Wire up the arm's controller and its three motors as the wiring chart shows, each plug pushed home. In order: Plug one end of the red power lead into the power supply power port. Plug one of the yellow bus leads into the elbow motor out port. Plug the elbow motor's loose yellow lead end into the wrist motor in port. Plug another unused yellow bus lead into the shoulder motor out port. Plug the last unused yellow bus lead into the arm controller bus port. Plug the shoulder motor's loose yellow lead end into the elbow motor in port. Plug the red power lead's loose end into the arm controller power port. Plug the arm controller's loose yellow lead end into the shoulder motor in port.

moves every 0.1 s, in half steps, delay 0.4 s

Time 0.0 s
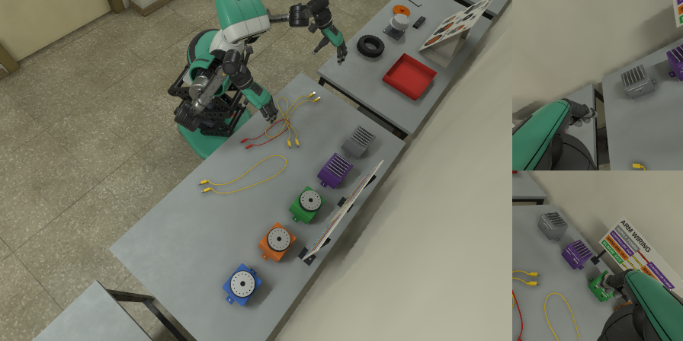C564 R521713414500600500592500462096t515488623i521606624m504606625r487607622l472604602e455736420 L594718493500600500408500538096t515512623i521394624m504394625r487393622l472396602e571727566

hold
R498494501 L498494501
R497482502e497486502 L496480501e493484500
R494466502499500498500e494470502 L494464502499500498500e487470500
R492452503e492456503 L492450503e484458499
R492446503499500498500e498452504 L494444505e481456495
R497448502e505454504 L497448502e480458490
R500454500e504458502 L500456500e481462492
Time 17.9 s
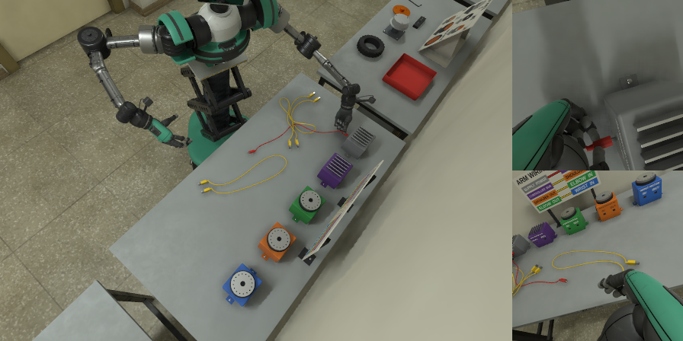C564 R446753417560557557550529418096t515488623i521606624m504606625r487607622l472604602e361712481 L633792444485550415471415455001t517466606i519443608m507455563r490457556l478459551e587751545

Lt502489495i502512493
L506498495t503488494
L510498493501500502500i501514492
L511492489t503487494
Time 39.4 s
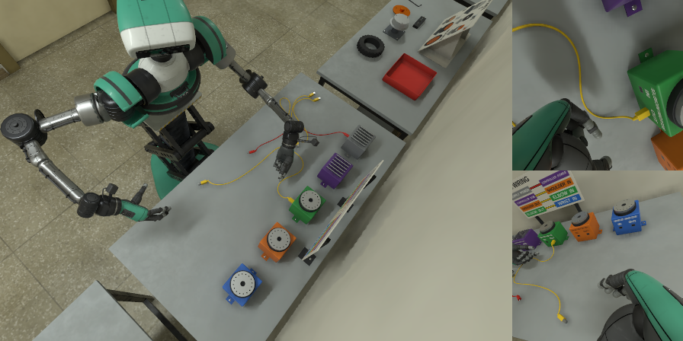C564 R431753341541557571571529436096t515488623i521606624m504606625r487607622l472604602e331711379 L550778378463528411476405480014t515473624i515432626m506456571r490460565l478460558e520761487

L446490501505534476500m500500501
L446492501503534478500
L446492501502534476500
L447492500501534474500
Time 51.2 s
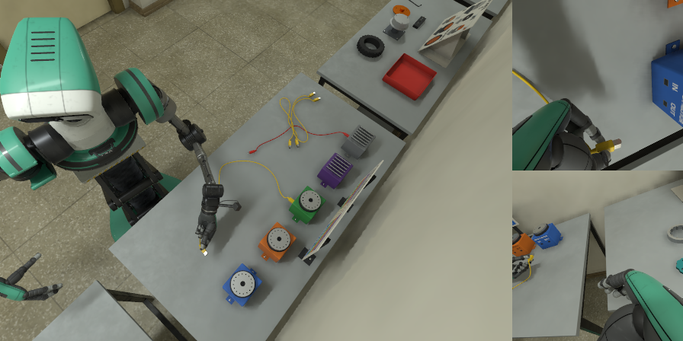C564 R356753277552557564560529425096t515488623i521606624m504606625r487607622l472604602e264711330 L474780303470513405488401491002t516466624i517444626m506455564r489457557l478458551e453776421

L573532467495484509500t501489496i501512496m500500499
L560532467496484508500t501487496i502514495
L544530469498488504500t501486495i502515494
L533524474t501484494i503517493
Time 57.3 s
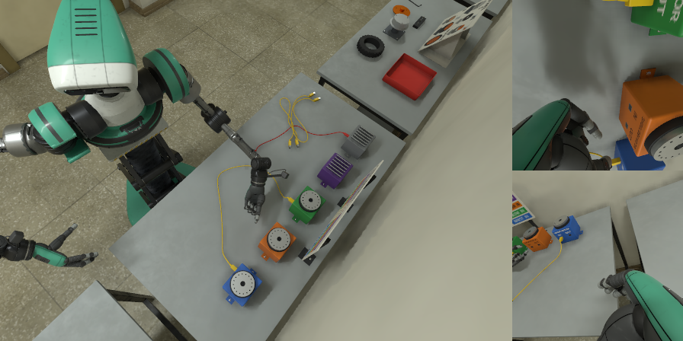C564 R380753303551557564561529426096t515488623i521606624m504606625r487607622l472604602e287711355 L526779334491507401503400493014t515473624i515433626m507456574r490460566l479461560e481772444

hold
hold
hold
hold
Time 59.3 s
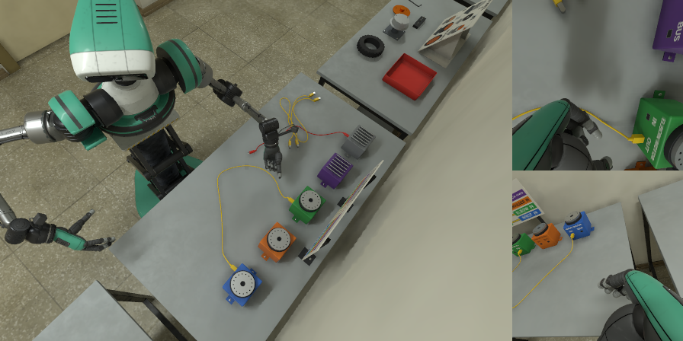C564 R389753314551557565561529426096t515488623i521606624m504606625r487607622l472604602e296711366 L549777382521536409488409461015t515474624i515433626m507456574r490460566l479461560e492768480

L539494604530478492500
L542496604528480494500
L542498604529480495500
L542502604529478495500e503472533
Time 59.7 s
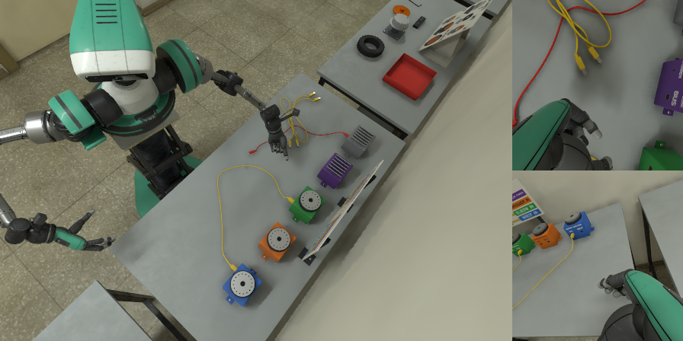C564 R389753314551557565561529426096t515488623i521606624m504606625r487607622l472604602e296711366 L557775404536549421488418444015t515474624i515433626m507456574r490460566l479461560e493763490

L541504602530478497500e503470530
L541508602529478498500e502474526
L539508604528478501500e504474522
L540508605528478501500e507474520
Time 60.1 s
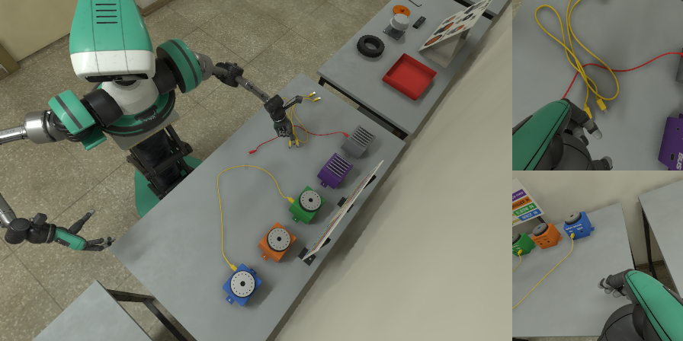C564 R389753314551557565561529426096t515488623i521606624m504606625r487607622l472604602e296711366 L565775422547560435493429430015t515474624i515433626m507456574r490460566l479461560e493757498

L542506604530478500500e509472515
L542508601530478502500e511472511
L542508601530478502500e513472507
L541508602528478504500e516470505
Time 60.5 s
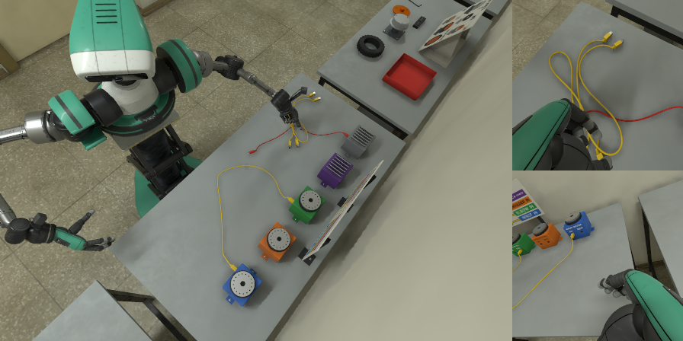C564 R389753314551557565561529426096t515488623i521606624m504606625r487607622l472604602e296711366 L574777447557571458504447415015t515474624i515433626m507456574r490460566l479461560e493752504

L541510602529478505500e520468503
L542510601528478506500
L545516594528478506500
L544526577526478508500
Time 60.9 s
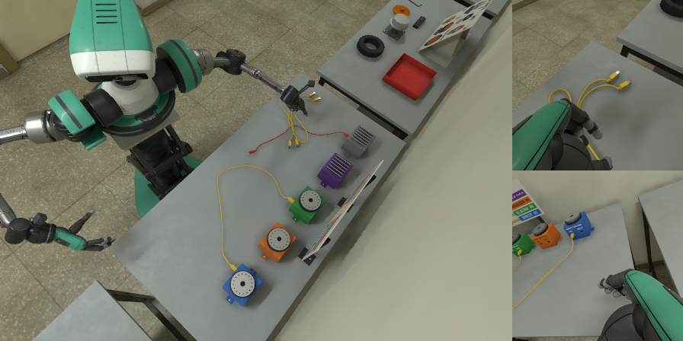C564 R389753314551557565561529426096t515488623i521606624m504606625r487607622l472604602e296711366 L583778468560578482518465408015t515474624i515433626m507456574r490460566l479461560e495746507

L543538560526480508500
L538540536520484507500
L529538515514490505500
L517524502507496502500
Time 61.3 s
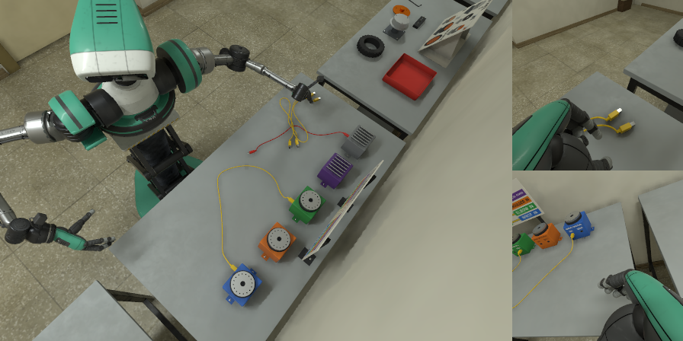C564 R389753314551557565561529426096t515488623i521606624m504606625r487607622l472604602e296711366 L591781490558581506533484407015t515474624i515433626m507456574r490460566l479461560e500741506

hold
hold
hold
hold
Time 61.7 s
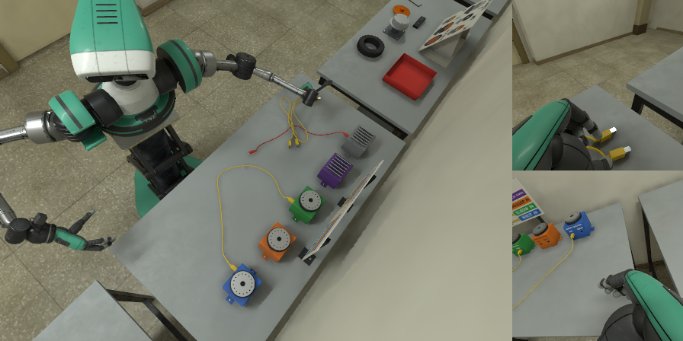C564 R389753314551557565561529426096t515488623i521606624m504606625r487607622l472604602e296711366 L598788499552582523544498410015t515474624i515433626m507456574r490460566l479461560e507742494

L508512501
L512522503500502500500
L516528505
L515528506500502500500t500497500i500504500
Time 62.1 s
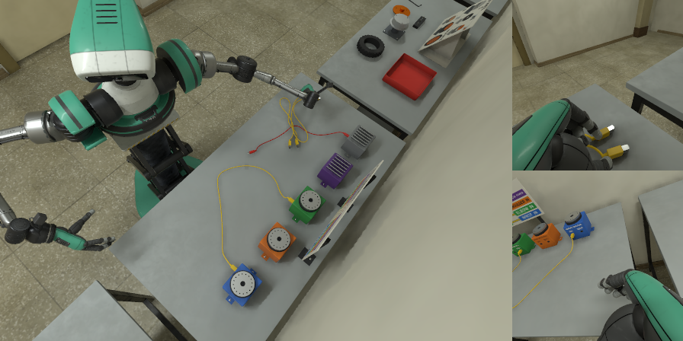C564 R389753314551557565561529426096t515488623i521606624m504606625r487607622l472604602e296711366 L600790499551582525544500410015t515474624i515433626m507456574r490460566l479461560e507743492

L510526507t500494500i500506500
L508520507i500506500
L505510504t500495500i501507500
Lt500495500i501507500
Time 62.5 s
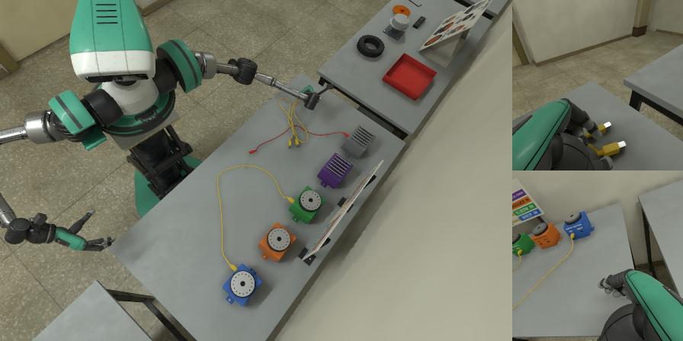C564 R389753314551557565561529426096t515488623i521606624m504606625r487607622l472604602e296711366 L602793500552582525544500410015t515474624i515433626m507456574r490460566l479461560e508744490

Li501507500
Lt500495500i501507500
Lt500495499i501506498
Lt500489496i502512495m500500497r500500497l500500498
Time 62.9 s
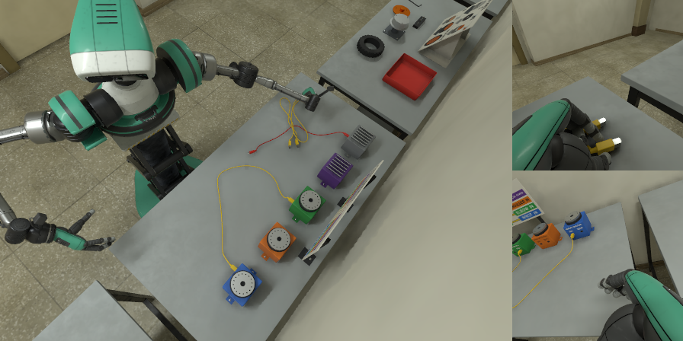C564 R389753314551557565561529426096t515488623i521606624m504606625r487607622l472604602e296711366 L604797501552582525543500410006t515469624i515439626m507456574r490460566l479461560e509745486

L501492502t501482493i503517492
L500478503t501481493m500500497r500500497l501500497
L500462503495504496500t501484494i502515494m500500497r500500497l501499497
L497454502488510494500t501490497i501510497m500500497r500500497
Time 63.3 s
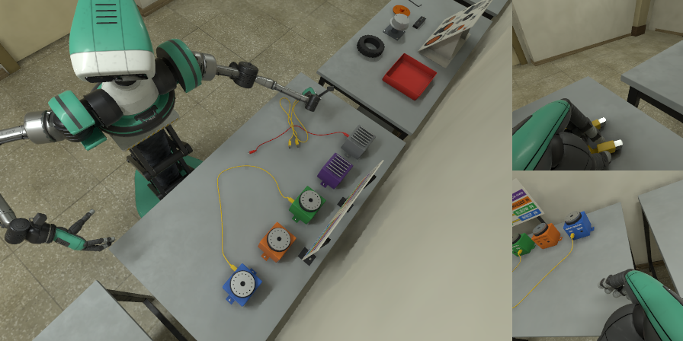C564 R389753314551557565561529426096t515488623i521606624m504606625r487607622l472604602e296711366 L604797501552582525543500410002t516467625i516444627m507456574r490460566l479461560e509745486

L494446505482514493500t501491498m500500497r500500497l500500498e479464574
L491444505478516491500m500500497r500500497l500500498
L491446502475518491500t502489497i502512496m500500497l500500498
L490454497475520494500t502486496i502513495m500500497r500499497l500499498
